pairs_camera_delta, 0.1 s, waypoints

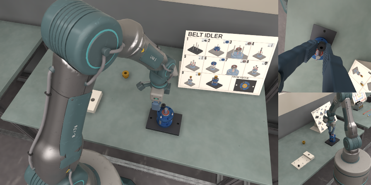R 78 43 907, 2 56 83, 22 -81 54, 19. Base. Camera 938, -3 -56 -83

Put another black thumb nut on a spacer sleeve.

position x=+60 y=+17 z=-10 rotation rx=-0.2 ry=+1.8 rz=+1.7 grip=-9 | base forward=+1 left=+0 turn_left=+0.0
